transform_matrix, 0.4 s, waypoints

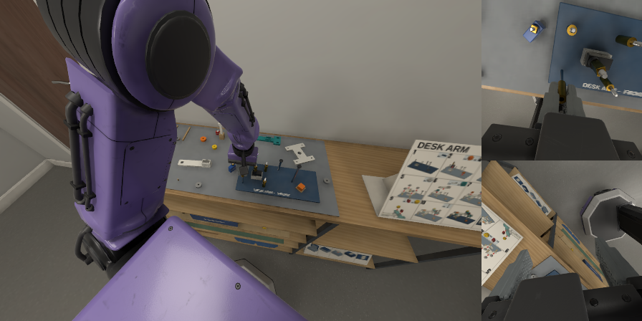R 390 -336 301, 0 0 -100, -99 10 0, 94. L 407 229 106, 0 0 -100, 41 -91 0, 13. Base. Head 34 52. Camera 113 42 615, 52 35 -78, 56 -83 0
right matrix: -0.105 -0.994 0.000 0.390 -0.994 0.105 -0.001 -0.336 0.001 0.000 -1.000 0.301; gripper: 0.094
left matrix: 0.914 0.405 0.001 0.407 0.405 -0.914 0.000 0.229 0.001 0.001 -1.000 0.106; gripper: 0.013
base: 0.000 0.000 0.000
head: 0.589 0.901

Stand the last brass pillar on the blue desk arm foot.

right matrix: -0.090 -0.996 -0.003 0.391 -0.996 0.090 0.001 -0.335 0.000 0.003 -1.000 0.301
left matrix: 0.917 0.398 0.002 0.408 0.398 -0.917 0.002 0.229 0.002 -0.001 -1.000 0.097; gripper: 0.001
